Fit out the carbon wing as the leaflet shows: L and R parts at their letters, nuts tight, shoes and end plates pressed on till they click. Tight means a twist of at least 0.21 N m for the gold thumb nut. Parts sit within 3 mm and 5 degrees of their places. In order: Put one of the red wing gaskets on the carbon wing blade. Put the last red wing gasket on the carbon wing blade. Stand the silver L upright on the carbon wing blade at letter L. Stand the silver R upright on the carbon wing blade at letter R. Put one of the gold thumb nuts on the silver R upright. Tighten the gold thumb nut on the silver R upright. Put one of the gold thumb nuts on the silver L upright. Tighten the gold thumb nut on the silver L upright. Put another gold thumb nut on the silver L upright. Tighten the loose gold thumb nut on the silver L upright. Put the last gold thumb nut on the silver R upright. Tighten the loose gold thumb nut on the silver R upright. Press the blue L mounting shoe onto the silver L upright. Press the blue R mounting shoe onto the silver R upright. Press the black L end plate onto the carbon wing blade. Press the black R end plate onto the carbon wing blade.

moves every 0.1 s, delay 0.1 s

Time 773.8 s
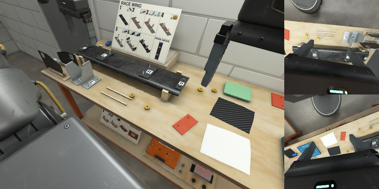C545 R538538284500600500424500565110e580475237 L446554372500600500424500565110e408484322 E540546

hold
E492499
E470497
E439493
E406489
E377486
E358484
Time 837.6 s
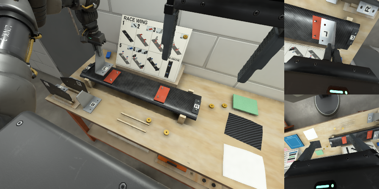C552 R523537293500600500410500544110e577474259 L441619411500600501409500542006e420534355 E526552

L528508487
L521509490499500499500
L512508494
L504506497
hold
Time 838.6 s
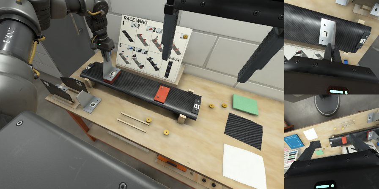C552 R523537293500600500410500544110e576474259 L449623408501600500409501542006e421536355 E526552

L500500499
L500501499
L500503499501500501500
L500504500
L500504499
L500504499
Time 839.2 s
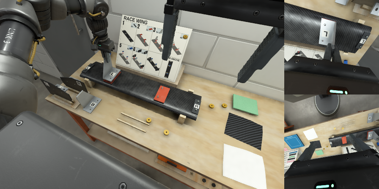C552 R523537293500600500410500544110e576474259 L449625408500600501409499542006e421537356 E526552

L500504499
L500504500
L500503500
L500503500
L500503500
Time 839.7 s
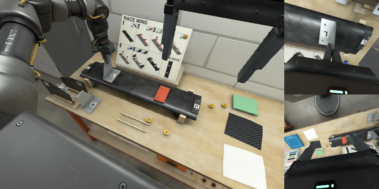C552 R523537293500600500410500544110e576474259 L449627407500600501409500542006e421538356 E526552

hold
hold
hold
L500499500500500500500
hold
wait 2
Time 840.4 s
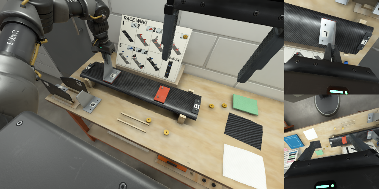C552 R523537293500600500410500544110e577474259 L449627408500600500410500543006e422538356 E526552

L500500500500500500516
hold
hold
hold
R503504502500502500500 L500498499
R510513507500506501500e512503501 L500492499
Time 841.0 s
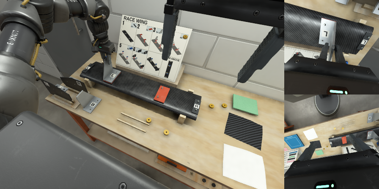C552 R523537293500600500410500544110e577474259 L449627408500600500410500543022e422538356 E526552

R518525513499510503493e521505500 L500484499
R526535518499514504500e527508501 L501477499
R531542521499517504489e530514506 L501474499
R533544523499519504500e533522513 L501474500
R532544524499519505496e534529517 L497478496500500500504
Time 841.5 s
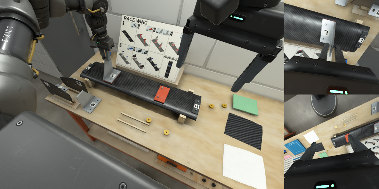C552 R534553301495600499422497563099e589480262 L449618407500600500410500543022e421533355 E526552

R531544524499519505500 L491485488
R531544524500518504496 L482490477500500500509
R530544523500518504500 L474491466e455491482
R530543523500519504496 L470492460500500500506e451489477
R531544523499519504500 L469497457e451495475
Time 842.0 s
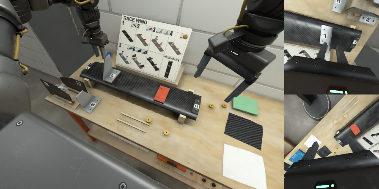C552 R550575313487599500446493584087e605497270 L441611397500600501410500543037e404528348 E526552

R532544524499519504496 L471505459499500500504e454506476
R532544525499518504500 L472513462e458512477
R532544525500519504496 L473521464499499500504e461516477
R532545525500519504500 L474528465
R532544524500519504495 L475533465499500500504
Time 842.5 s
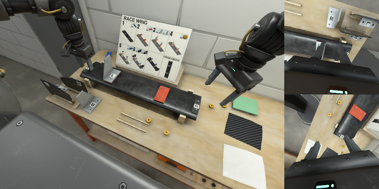C552 R565597325480598503477492597079e616515274 L427617378500600501409500542045e383534336 E526552

R532543525499518504500 L476534467
R532543525499518504496 L479533470
R532544525499519503500 L483527477500499500500
R532544525500519504496 L488518484
R532544525500519504500 L495508492
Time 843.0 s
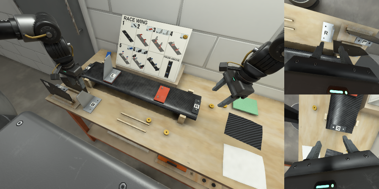C552 R581619337475597507509495599066e621534277 L417632364500600500409500542049e372544327 E526552

R533544526500519504496 L499502497500500500504
R532543526500518504500
R532543526500518504496
R531543526500518504500
R528539524500517503500 L500500500500500500497
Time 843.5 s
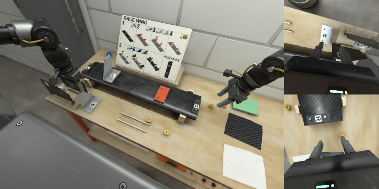C552 R597641350472595514540498592058e618553281 L416633363500600500409500541053e372544327 E526552

R523531519500514502500
R516520513500510502500
R507509507
R502502503501501500503
R500499501501500499500
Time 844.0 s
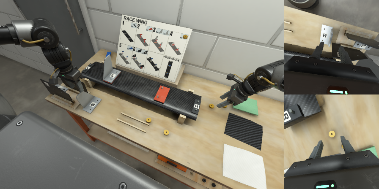C552 R606653356471594518556501583058e612563285 L416633363500600500409500542050e372544327 E526552

R500499500501500499496
R500499501500500500500
hold
hold
hold
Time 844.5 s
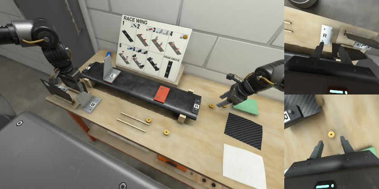C552 R606653357471594519556500583056e612563285 L416633363500600500409500541050e372544327 E526552

hold
hold
R497512501500500500492 L502508499500501500482
R494524503500500500486 L504516498500501500476
R490532505 L504523498499501500500
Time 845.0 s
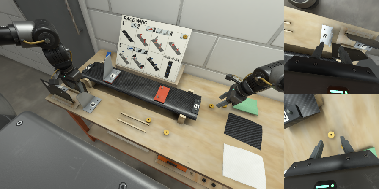C552 R605658357472594519556500583045e610566287 L417636363500600500409500542035e373545328 E526552

R490530506 L503524500e504510506
R492526505 L501525500500501500500e503513505
R495518503501501500500 L500524499e501514503
R497509502 L500519499e501510503
L500514499e501508502
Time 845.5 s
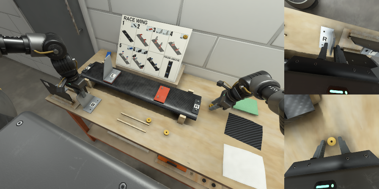C552 R601668359471594519556500583042e601576289 L418648362500600500410500543026e375550330 E526552

L501507500
hold
L500500500
R500499499500500500460 L500500500500500500474
R500499499500500500460
R501500500500500500460
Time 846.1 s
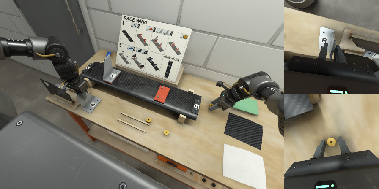C552 R601668359472594520556500583042e601575289 L418650363500600500410500543026e375551331 E526552

R500500500500500500463
R500500500
hold
R500499500 L500498500
R500490500 L500489500
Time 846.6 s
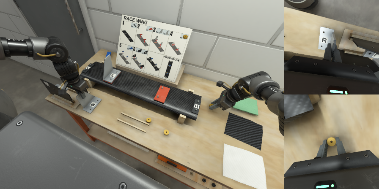C552 R601668359472594520556500583027e601576289 L418650362500600500410500543006e375551331 E526552

R500479500 L500478500
R500473499 L500473499
R500476498 L500476499
R500485499 L500485499
hold
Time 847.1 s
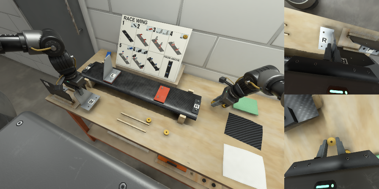C552 R601659359472594520556500583027e607567288 L417640363500600500410500543006e373549329 E526552

hold
hold
hold
L513491499500509500500
L527483500500520499500
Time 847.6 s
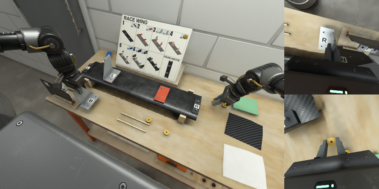C552 R601658359472594520556500583027e607567288 L417640362500600500410500544006e374548329 E526552

L542475501500531499500
L549472500500537500500
L553469499501540500500e536472527
L554469499501541500500e540467526
L554471499500541500500e544469525
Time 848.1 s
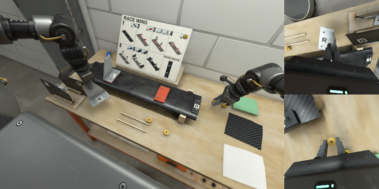C552 R601659359472594519556500583027e607567287 L439628362500600500448500586006e389538341 E526552

L555476499500541500500e545476523
L556482499500541499500
L558486500500541499500
L559491500500540500500
L561495499500541500500
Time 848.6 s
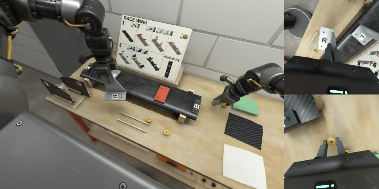C552 R601658359472594520556500583027e607567287 L467618362500600500517500599006e414529352 E526552

L561498499500541500500e560492513
L562499499500541499500e559493509
L561499499500540499500e559494505
L561499499500541499500e560494501
L560498500501541499500e560495497
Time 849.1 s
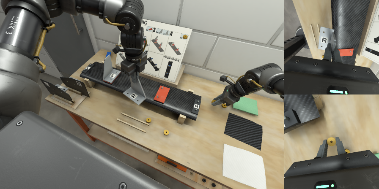C552 R601659359472594520556500583027e607567288 L497618362500600499577501564006e444526356 E526552

L561498499501541499500e561495493
L561499499501541500500e561499490
L561499499500541500500
L561499499500541499500
L558499500500539499500
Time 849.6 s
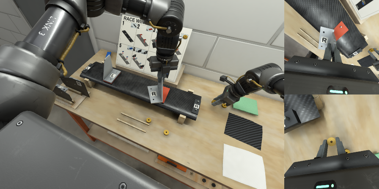C552 R601659359472594520556500583027e607567288 L527617362500600499600500499006e474525350 E526552

L548499500501533499500
L535499499501524500500
L519498500501513500500
hold
L499499501500501499500
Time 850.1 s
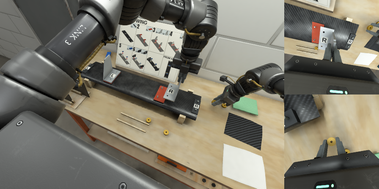C552 R601659359471594520556500583027e607567288 L546617362500600500590500457006e490526343 E526552

hold
hold
hold
hold
L491502504500500501500
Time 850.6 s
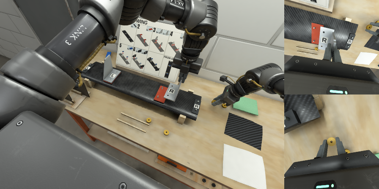C552 R601659359472594520556500583027e607567288 L546617362501600500590499457006e489526343 E526552

L482505509
L474508513
L473509513499499501500
L479510510
L489509505
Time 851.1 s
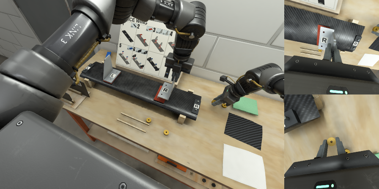C552 R601659359472594520556500583027e607567287 L536621367499600499590500457006e482528347 E526552

L497506501
hold
L500499500
L499498500
hold
